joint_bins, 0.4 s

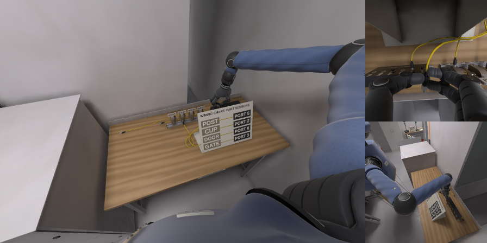R joints 98 58 -113 94 -69 -1 42, 791 -492 186, 10 -1 -100, 9 100 0, 4, tips 0 -15 158, 15 11 159, -15 12 159. Torso joints 885. Base. Head -15 48. Camera 132 -30 849, 64 -17 -75, -26 -97 0

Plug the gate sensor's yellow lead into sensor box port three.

109 108 118 43 112 204 48 0 128 128 128 128 128 128 128 128 128 140 128 128 128 128 128
